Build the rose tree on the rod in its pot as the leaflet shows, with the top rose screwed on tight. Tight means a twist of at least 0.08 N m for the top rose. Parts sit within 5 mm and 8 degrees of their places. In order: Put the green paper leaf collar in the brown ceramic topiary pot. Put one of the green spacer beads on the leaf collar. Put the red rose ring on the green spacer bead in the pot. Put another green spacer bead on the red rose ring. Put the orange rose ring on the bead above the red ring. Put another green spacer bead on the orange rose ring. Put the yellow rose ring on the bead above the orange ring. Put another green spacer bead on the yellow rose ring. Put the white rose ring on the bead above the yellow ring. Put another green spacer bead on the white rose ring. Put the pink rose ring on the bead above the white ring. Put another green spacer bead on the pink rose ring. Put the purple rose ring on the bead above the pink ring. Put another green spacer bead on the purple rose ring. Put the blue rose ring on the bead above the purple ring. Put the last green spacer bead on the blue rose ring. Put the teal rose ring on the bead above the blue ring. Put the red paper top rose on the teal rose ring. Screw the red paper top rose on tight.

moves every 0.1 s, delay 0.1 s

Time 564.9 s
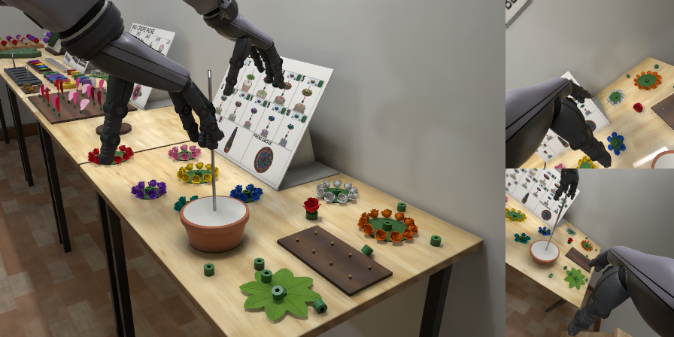C522 R474543383500600500582500557096t515488623i526605624m505606625r484606622l460602603e386485328 L504547476500600500417500443096t515512623i526395624m505394625r484394622l460398603e417449470

hold
L501500502
L503499508501499497500
L506498518502497493500
L510495530502495489500
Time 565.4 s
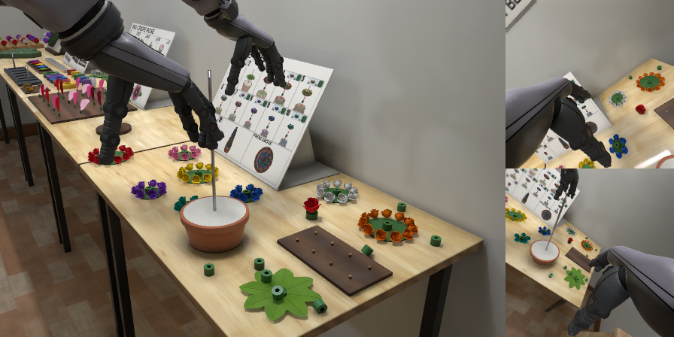C522 R475543383500600500583500557096t515488623i526605624m505606625r484606622l460602603e386485328 L506546481507600502420507441096t515512623i526395624m505394625r484394622l460398603e416449471

L512494541502494486500
L513490551503493482500
L511486557504494478500
L509481563504496476500
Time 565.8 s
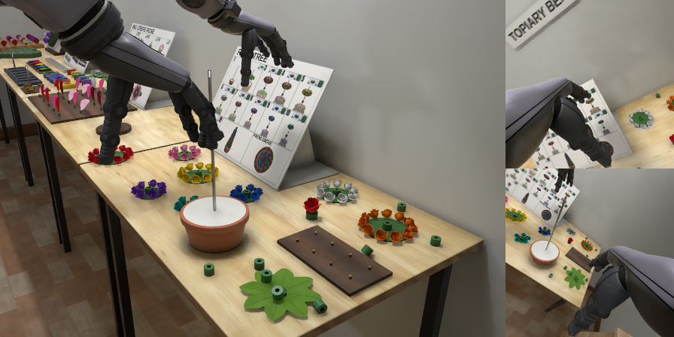C522 R474543383500600500583500557096t515488623i526605624m505606625r484606622l460602603e386484328 L512541502531595508429528435096t515512623i526395624m505394625r484394622l460398603e412454477

L503479564502499476500e481518520
L496477565501502476500e478519522
L489476562501506479500e475520522
L480478556499509483500e472521521
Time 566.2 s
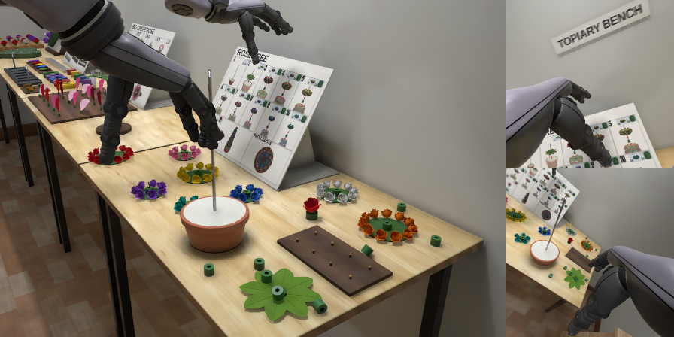C522 R475543383500600500583500557096t515488623i526605624m505606625r484606622l460602603e386485328 L512531529561579508441552438096t515512623i526395624m505394625r484394622l460398603e403461487

L471480551497511487500e469520521
L464485545496512494500e468518521
L456491541494513500500e467516521
L451496536493511506500
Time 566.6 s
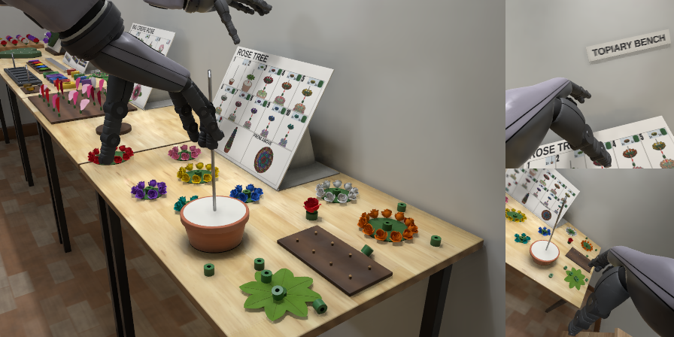C522 R474543383500600500582500557096t515488623i526605624m505606625r484606622l460602603e386484328 L497524549569572491436555446096t515512623i526395624m505394625r484394622l460398603e390469496

L446499535492508511500
L444500533492505515500
L444501532492502518500
L446501529493498518500
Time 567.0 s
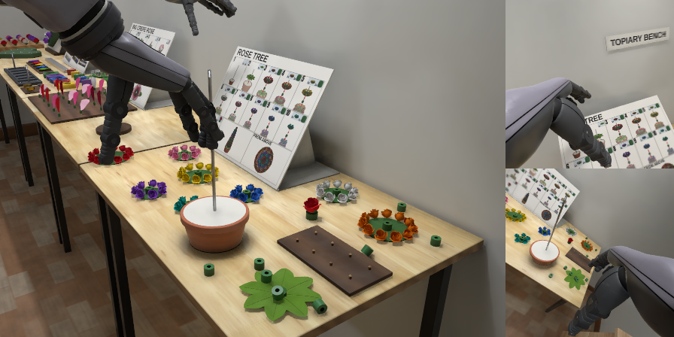C522 R474543383500600500582500557096t515488623i526605624m505606625r484606622l460602603e386484328 L471524563550583476421532447096t515512623i526395624m505394625r484394622l460398603e376473504

L450499527494495517500
L454498524495494516500
L463497520497494514500
L471497514498494511500
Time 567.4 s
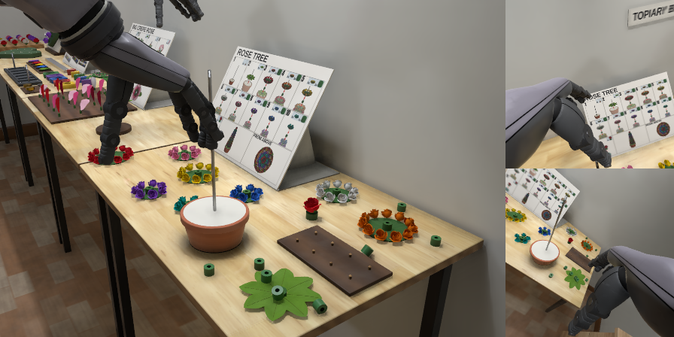C522 R474543383500600500582500557096t515488623i526605624m505606625r484606622l460602603e386485328 L448524575530592473422507438096t515512623i526395624m505394625r484394622l460398603e366474508

L482498509499495507500
L492499505
L498500501
hold
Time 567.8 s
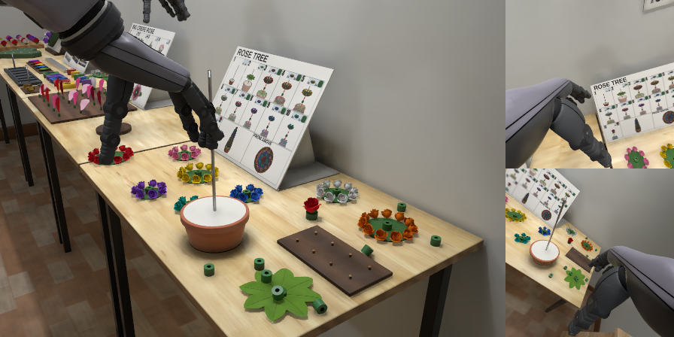C522 R474543383500600500583500557096t515488623i526605624m505606625r484606622l460602603e386485328 L444523576527593474424504435096t515512623i526395624m505394625r484394622l460398603e364474509

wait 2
R500501500 L501501500
R500505500e500505500 L501505500e501505500
R500512500e500513500 L500512500e500513500
R500519500e500519500 L499519499e500519500
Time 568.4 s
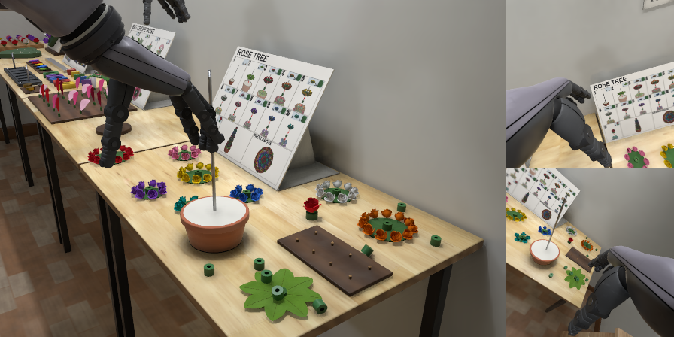C522 R474547383500600500583500556096t515488623i526605624m505606625r484606622l460602603e386487328 L445527576527593474424504436096t515512623i526395624m505394625r484394622l460398603e364477509

R500524500e500521501 L500524500e501520500
R500525500e500521501 L500525500e502520500
R500522500e500520501 L500522500e501520500
R500519500e500519500 L500519500e501519500
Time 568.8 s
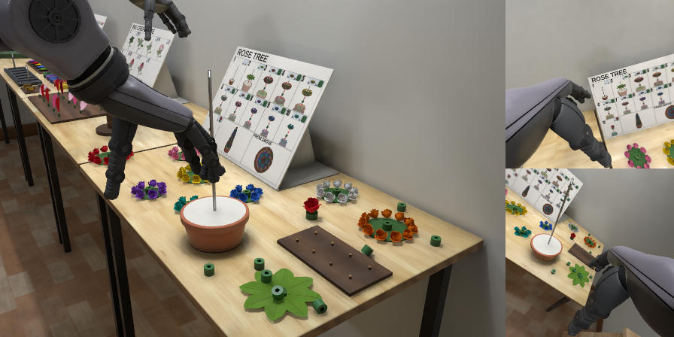C522 R474558383500600500583500556096t515488623i526605624m505606625r484606622l460602603e386497329 L444538576527593474424504436096t515512623i526395624m505394625r484394622l460398603e365486509

R500519500e500519500 L501519500e501519500
R500519500e500519499 L500519500e500520500
R500520500e500520500 L500520500e500520500
R500520500e500519500 L500519500e500519500
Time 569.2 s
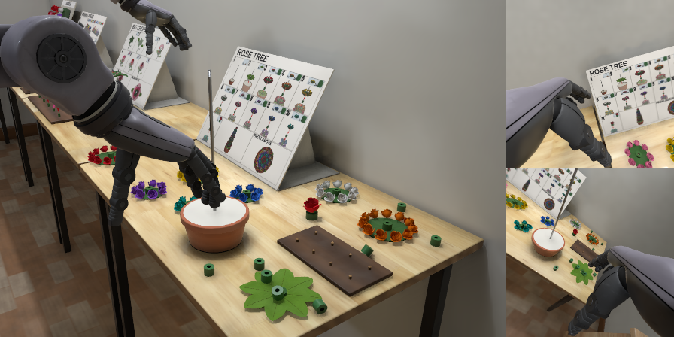C522 R474566383500600500583500557096t515488623i526605624m505606625r484606622l460602603e386505329 L445547576527593474424504436096t515512623i526395624m505394625r484394622l460398603e365494509

R500518500e500519499 L500518500e500519500
R500518500e500519499 L500519500e500520500
R500517500e500520498 L500517500e499520500
R500511500e500516497 L500510500e499518501
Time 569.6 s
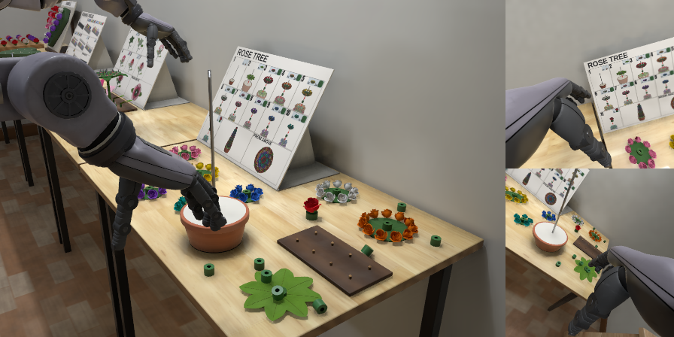C522 R475573383500600500582500557096t515488623i526605624m505606625r484606622l460602603e386514329 L445554576527593474424504436096t515512623i526395624m505394625r484394622l460398603e365503509

L500503500
hold
hold
hold
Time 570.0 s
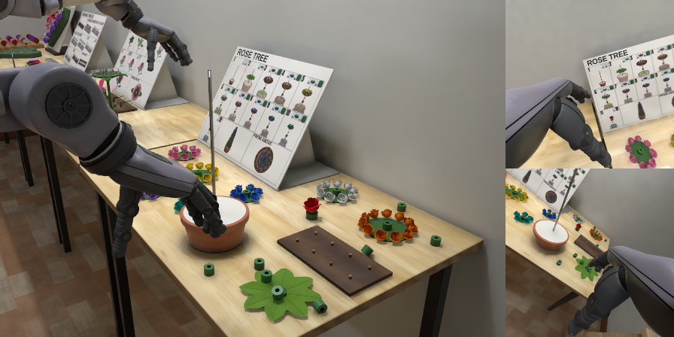C522 R475574383500600500582500557096t515488623i526605624m505606625r484606622l460602603e386516328 L445554576527593474424504436096t515512623i526395624m505394625r484394622l460398603e364505509

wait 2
Rm500490500r500497501
Rm500466493r502477499l503488505
Rm500445471r505443480l509458503
Ri500499500m500451457r504440455l513438479
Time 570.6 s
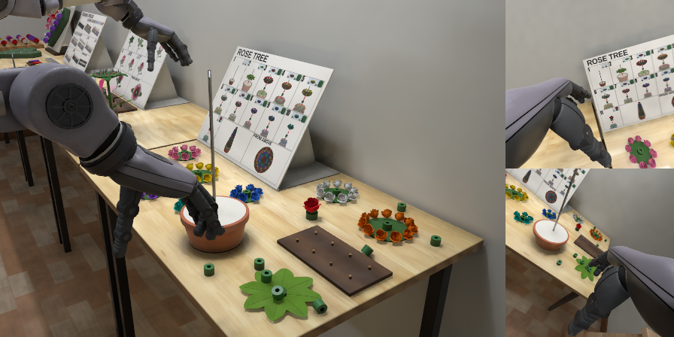C522 R475574383500600500583500556079t515488623i526605624m505559608r488562613l467572609e386516328 L445554576527593474424504436096t515512623i526395624m505394625r484394622l460398603e364505509

Rm500474462r502462450l509452455
Rl503479456
Ri500501500m500498493
Rm500499495r500500495l500500493
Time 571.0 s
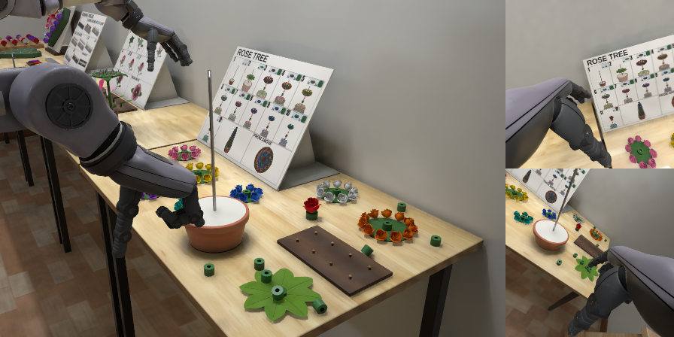C522 R475574383500600500583500556072t515488623i526605624m505544579r489539570l473537562e386516328 L445554576527593474424504436096t515512623i526395624m505394625r484394622l460398603e364505509

R504502501501501501500t500502501i499493501m500500496r500501496l500500497
R516509505506505503500t500505501i499489501
R528515510510508504500t500509501i499488500
R535515511512509505500t500511501i499490500
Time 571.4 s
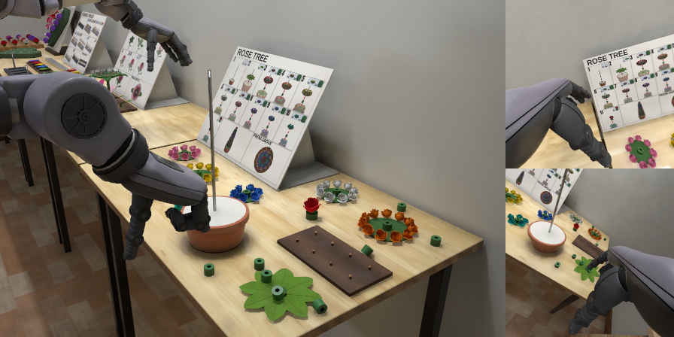C522 R483579387495599511587499549060t515494624i525593625m505544575r489540566l473537559e392518329 L445554576527593474424504436096t515512623i526395624m505394625r484394622l460398603e364505509

R536515511512509505500t500511501i499491500
R535516509511509505500t500507499i499490500
R533517510512509505500t500505499i499490500
R533517511512509505500t500506499i499489500
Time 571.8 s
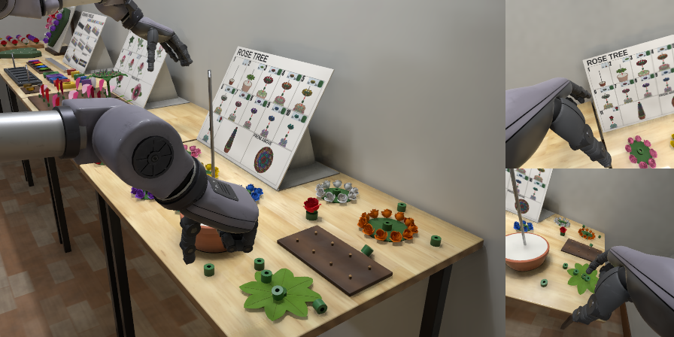C522 R498586392490595529593499537043t515504625i523580626m505544575r489540566l473537559e407520334 L445554576527593474424504436096t515512623i526395624m505394625r484394622l460398603e364505509

R533515511511509504500t500509500i500493500
R533514512511509504500t500510500i500495500
R528512510510508504500t500510500i500496500
R516506505t500509500
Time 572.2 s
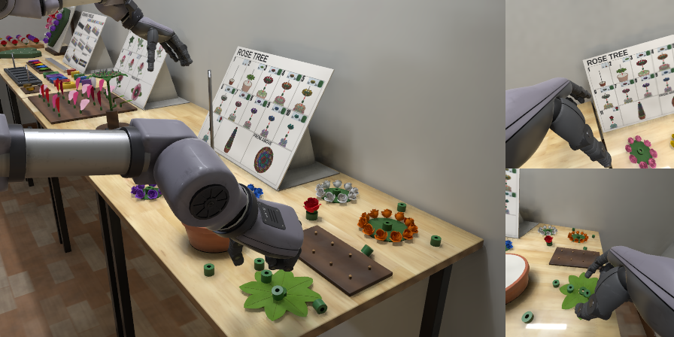C522 R511591397488588545597500525027t515516625i523573626m505544575r489540566l473537559e420522342 L445554576527593474424504436096t515512623i526395624m505394625r484394622l460398603e364505509

R504501501501501500500t500503500i500494499m500500499
Rt500498500i500499500
Rt500501500
R501503500500503501500t500505500i500500501
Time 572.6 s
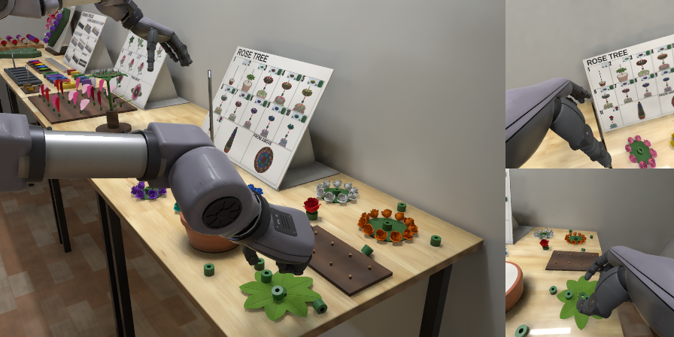C522 R511591397488588545597500525025t515517625i523571625m505544574r489540566l473537559e421522342 L445554576527593474424504436096t515512623i526395624m505394625r484394622l460398603e364505509

R503512498499509502500i500498500
R504519497499514503500t500502500i500499500
R504522497498516504500t500507498i499492498r500500499
R503521497498515504500t500502500i500499500r500499500
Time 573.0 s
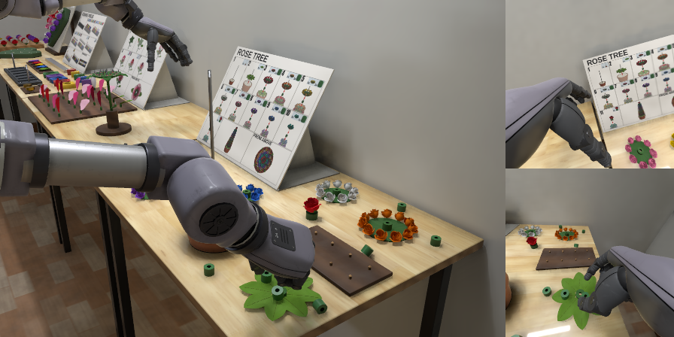C522 R513600396493589546600506504015t515525624i522566625m505544574r489540566l473537559e421523349 L445554576527593474424504436096t515512623i526395624m505394625r484394622l460398603e364505509

R501519499499510502500t500504499i500496499r500500499
R500517500t500498501i501504501r500500501
R500516500499502500500t500499501
R501512500i500503501
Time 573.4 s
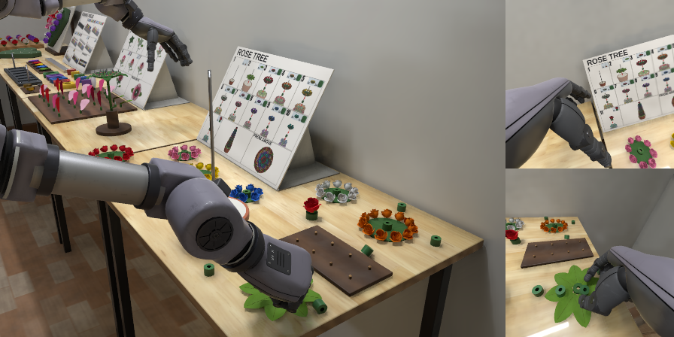C522 R513607396495589545600507497017t515524625i522569626m505544574r489540566l473537559e422524354 L445554576527593474424504436096t515512623i526395624m505394625r484394622l460398603e364505509

R500507500500500500500
hold
hold
Rt499500499
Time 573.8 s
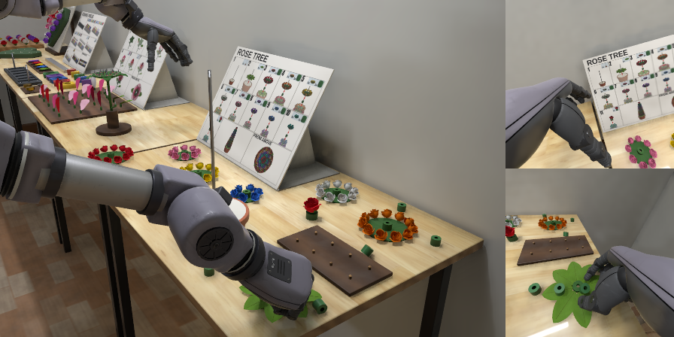C522 R513608396495589546600507498017t515524625i522569626m505544574r489540567l473537559e423524355 L445554576527593474424504436096t515512623i526395624m505394625r484394622l460398603e364505509

Rt500505500i500497500
Rt499507500i499494500
Rt500505500
Rt499506500i499494500
Rt499506500i499494500
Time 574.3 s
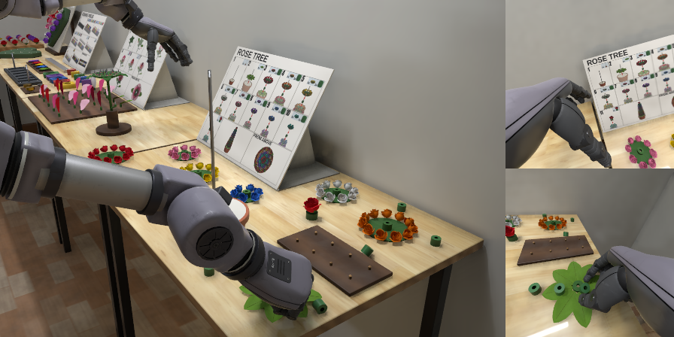C522 R513608396495589546600507498010t516528625i522563626m505544574r489540567l473537559e423524355 L445554576527593474424504436096t515512623i526395624m505394625r484394622l460398603e364505509

Rt499506500i499494500
Rt499507499i499493499
R500500500t500505499i500496499r500500499
R500495501t500509497i499493497m500500499r500500498l500500499
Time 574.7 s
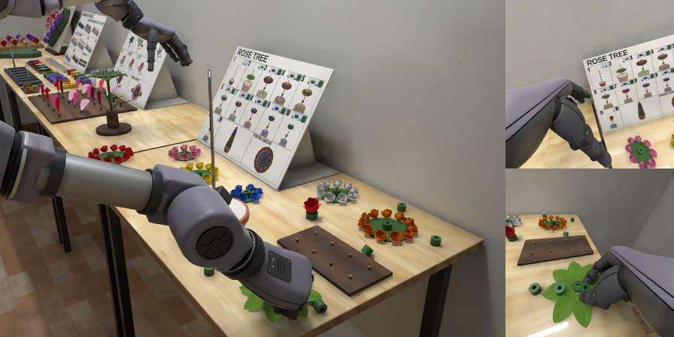C522 R513608396495589546600507498004t515532625i521558626m505544574r489540566l473537559e423524355 L445554576527593474424504436096t515512623i526395624m505394625r484394622l460398603e364505509

R499490501t501513496i499489496m500500497r500500497l500500497
R499488500t501509497i499491497r500500497
R498489497t502506499i499493498m500500497r500500497l500500497
R493492488m500500497r500500497
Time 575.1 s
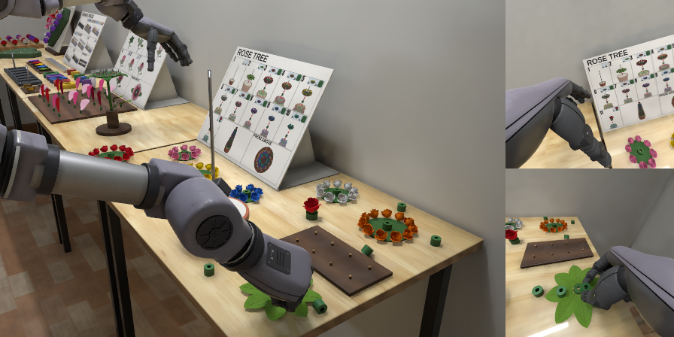C522 R513603396495589545600507498003t514534625i521559626m505544571r489540563l473537556e420524352 L445554576527593474424504436096t515512623i526395624m505394625r484394622l460398603e364505509

R487496479m500500497r500500497l500501498
R483501474t502506498m500500497r500501498
R483505476
R486510481l500501499
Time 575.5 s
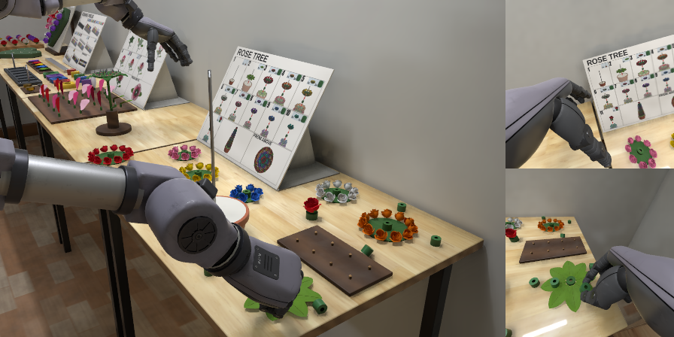C522 R507602387495589545600507498003t514533625i521559626m505544567r489541560l473538554e414523342 L445554576527593474424504436096t515512623i526395624m505394625r484394622l460398603e364505509

R489512486
R494508493
hold
hold
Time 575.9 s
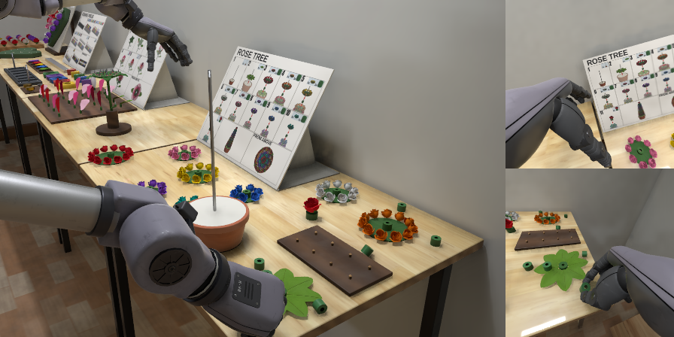C522 R503606382495589546600507498003t515533625i521558626m505544567r488541560l473539554e413522340 L445554576527593474424504436096t515512623i526395624m505394625r484394622l460398603e364505509

hold
R500501501493500499500
R500501502486500497500
R499501504484500496500t503507498
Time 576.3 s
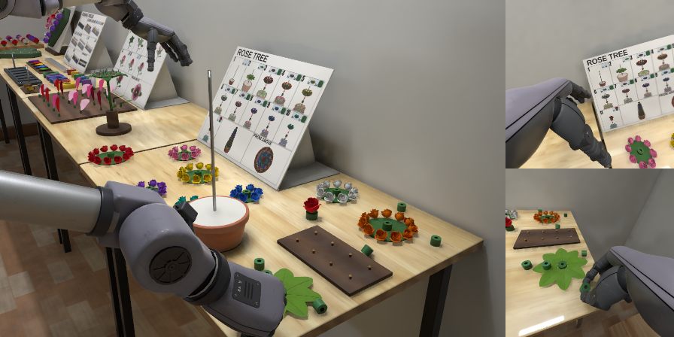C522 R503607382497593536600505497003t515533625i521558626m505544567r488541560l473539554e411523343 L445554576527593474424504436096t515512623i526395624m505394625r484394622l460398603e364505509

R499502504484500496500t503508498i499491497r500501499
R499502504483500496500t502507498i499493497
R499501504484500497500
R499503503490500498500
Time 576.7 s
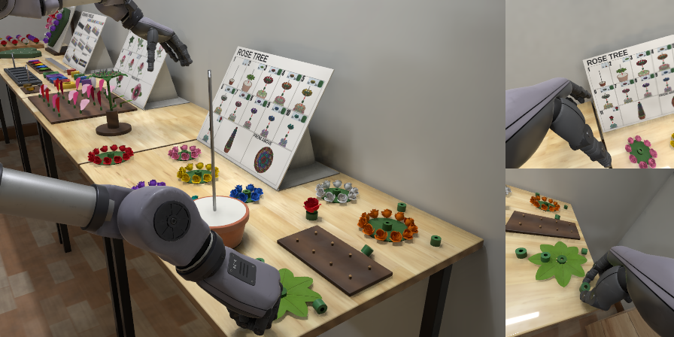C522 R503608383502599512600499497003t515533624i521558626m505544567r488542559l473539554e409525351 L445554576527593474424504436096t515512623i526395624m505394625r484394622l460398603e364505509

R500505501
Rt502506499
R500501500
R500501500
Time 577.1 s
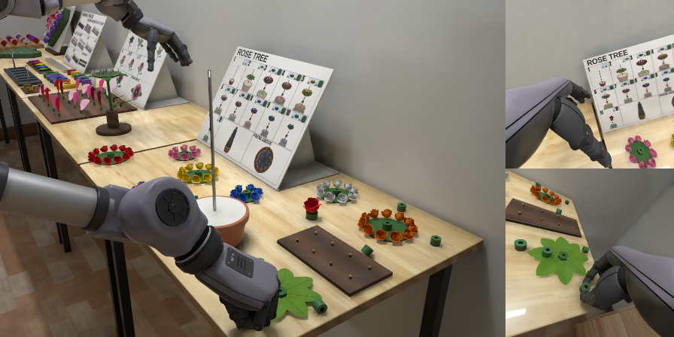C522 R503609383503600509600498497004t515533625i521558626m505544567r488542559l473539554e409525353 L445554576527593474424504436096t515512623i526395624m505394625r484394622l460398603e364505509

Rt501507498
Rt501506498i499494498
Rt501502500i500498500
Rt500499500i500501500
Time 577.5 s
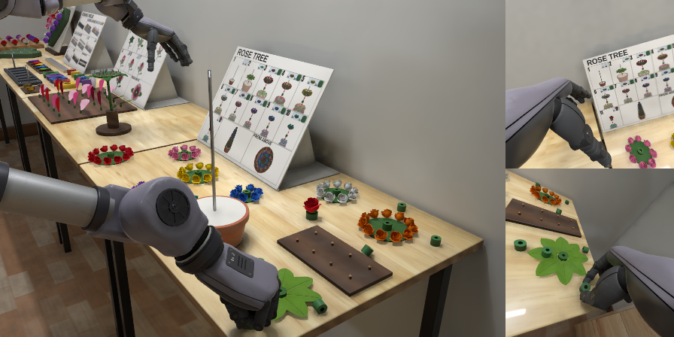C522 R503609383503600510600498497004t515533624i521558626m505544567r488542559l473539554e409525353 L445554576527593474424504436096t515512623i526395624m505394625r484394622l460398603e364505509

hold
Rt500499500i500501499
Rt500498500
Rt500496500i500503500
